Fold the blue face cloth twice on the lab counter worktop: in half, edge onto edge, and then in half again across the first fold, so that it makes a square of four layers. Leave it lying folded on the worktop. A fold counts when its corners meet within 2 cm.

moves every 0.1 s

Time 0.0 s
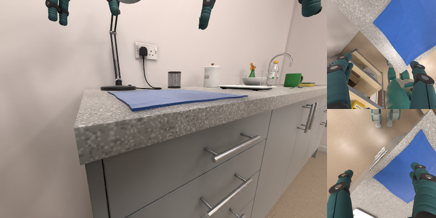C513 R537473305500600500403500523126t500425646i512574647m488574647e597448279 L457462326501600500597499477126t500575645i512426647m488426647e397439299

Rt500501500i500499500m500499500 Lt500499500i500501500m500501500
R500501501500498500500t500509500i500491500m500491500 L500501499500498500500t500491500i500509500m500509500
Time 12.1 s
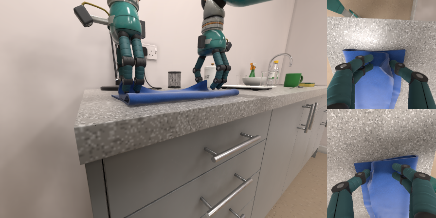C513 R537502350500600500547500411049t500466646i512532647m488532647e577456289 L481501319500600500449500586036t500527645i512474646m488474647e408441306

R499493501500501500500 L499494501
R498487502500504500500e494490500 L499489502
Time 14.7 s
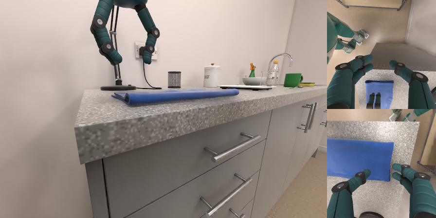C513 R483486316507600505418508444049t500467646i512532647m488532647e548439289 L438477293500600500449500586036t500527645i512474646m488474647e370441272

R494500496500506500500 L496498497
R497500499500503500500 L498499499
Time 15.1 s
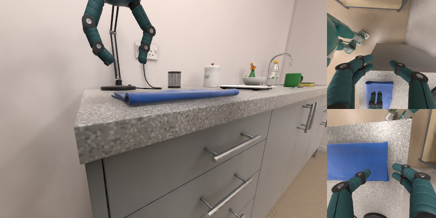C513 R483488312507600504415509448049t500467646i512532647m488532647e549440287 L439478289500600500448500586036t500527645i512474646m488474647e372443267

hold
R501505502
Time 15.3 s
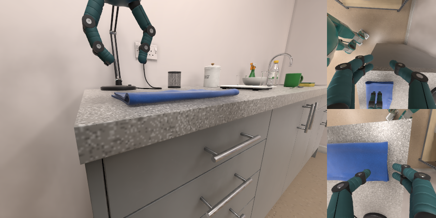C513 R483488313507600504415509448049t500467646i512532647m488532647e549440287 L439478289500600500448500586036t500527645i512474646m488474647e372443267

R502512504
R502518507500501500500
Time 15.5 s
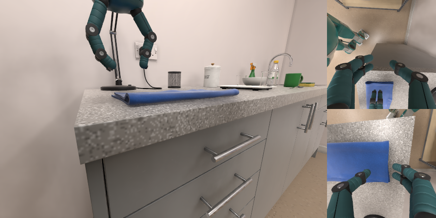C513 R483490313508600504415509448049t500467646i512532647m488532647e549442288 L439478289500600500448500586036t500527645i512474646m488474647e372443267

R502523508
R501526506500501500500
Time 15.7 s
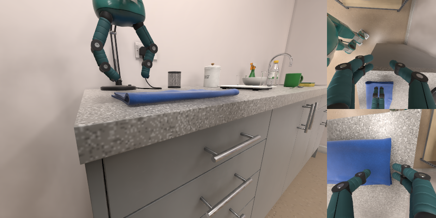C513 R484497315508600504414509449049t500467646i512532647m488532647e549445289 L439478289500600500448500586036t500527645i512474646m488474647e372443267

R501526504
R500521502500501500500e501508502
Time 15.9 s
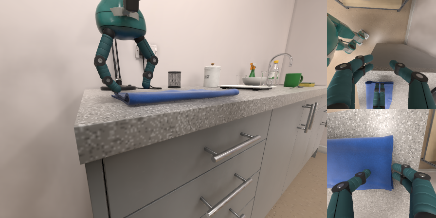C513 R484502316508600504414509450049t500467646i512532647m488532647e550448290 L439478289500600500448500586036t500527645i512474646m488474647e372443267

R500517500
R500511500
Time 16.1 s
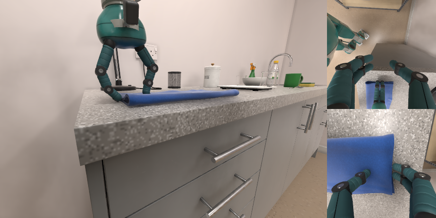C513 R484505316508600504414509450049t500467646i512532647m488532647e550449290 L439478289500600500448500586036t500527645i512474646m488474647e372443267

R500507500
R501506500
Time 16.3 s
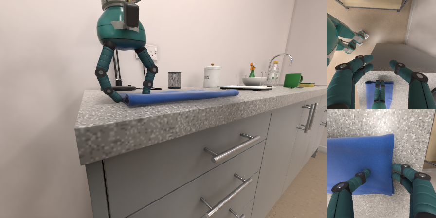C513 R482505319507600504413508451048t500466646i512532646m488532646e548449292 L437477292500600500449500586036t500527645i512474646m488474647e369442271

Rt500501500
hold
L500500500
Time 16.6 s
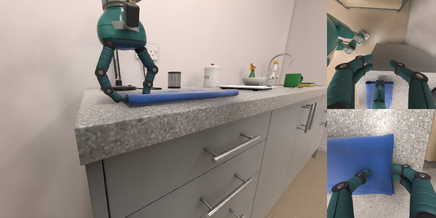C513 R482505318507600504413508451048t500466646i512532646m488532646e548449292 L437477292500600500449500586036t500527645i512474646m488474647e369442271

R501505501t500505500i500496501m500496501
R501504501m500495500
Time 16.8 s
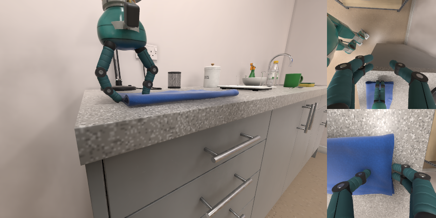C513 R482504318507600504413508451046t500468646i512531646m488531647e548449292 L437477292500600500449500586036t500527645i512474646m488474647e369442271

R501503501t500505500
Rt500505500i500495500m500495500
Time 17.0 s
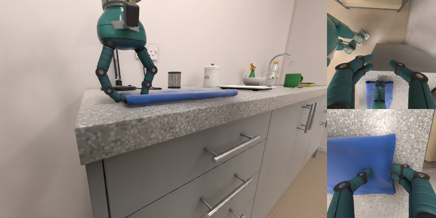C513 R482504318507600504413508451043t500470646i512531647m488528647e548449292 L437477292500600500449500586036t500527645i512474646m488474647e369442271

Rt500505500m500495500
Rt500506500i500495500m500495500
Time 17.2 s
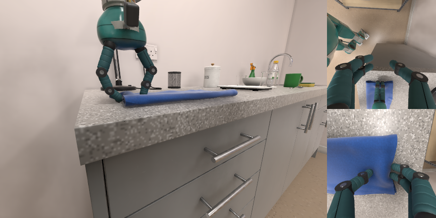C513 R484506316507600504414508450037t500473646i512529647m488525647e550450290 L439478289500600500448500586036t500527645i512474646m488474647e372443267

R501503500t500506500i500495500m500495500
Rt500506500i500495500m500495500
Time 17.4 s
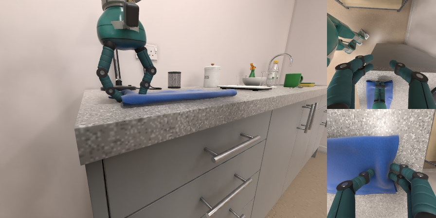C513 R482504318507600504413508451032t500476646i512527647m488523647e548449292 L437477292500600500449500586036t500527645i512474646m488474647e369442270

Rt500506500i500495500m500495500
Rt500506500i500495500m500495500
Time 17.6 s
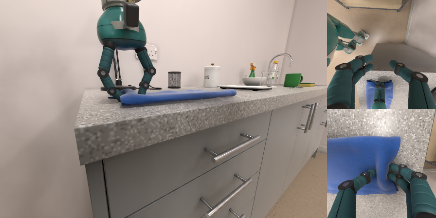C513 R484506316508600504414509450027t500478646i512525647m488520647e550450290 L439478289500600500448500586036t500527645i512474646m488474647e372443267

Rt500506500i500495500m500495500
R500502500500500500500t500506500i500495500m500495500
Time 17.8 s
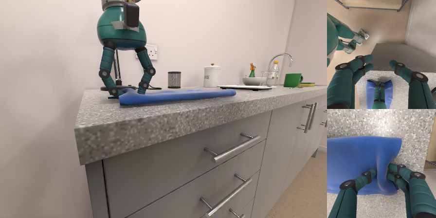C513 R484506316508600504414509450022t500481646i512522647m488517647e550450290 L439478289500600500448500586036t500527645i512474646m488474647e372443267

Rt500506499i500495500m500495500
Rt500506499i500495500m500495500
